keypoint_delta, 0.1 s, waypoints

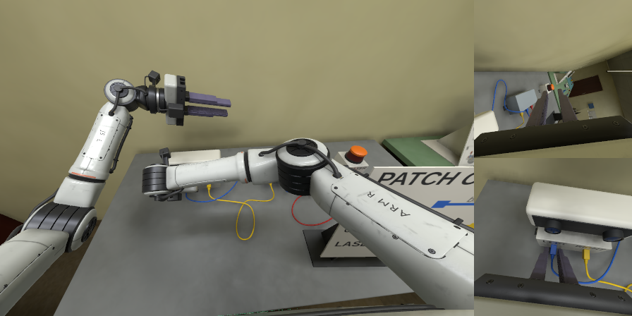R -191 512 335, -6 87 49, 100 2 9, 22. L -37 240 445, 92 27 27, 31 -94 -13, 26. Base. Head -4 46. Camera 557, 0 72 70, 100 0 0

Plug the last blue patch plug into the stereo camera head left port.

R499500500488500498516500501 L499501499500499502501499501 B500500500 E500499
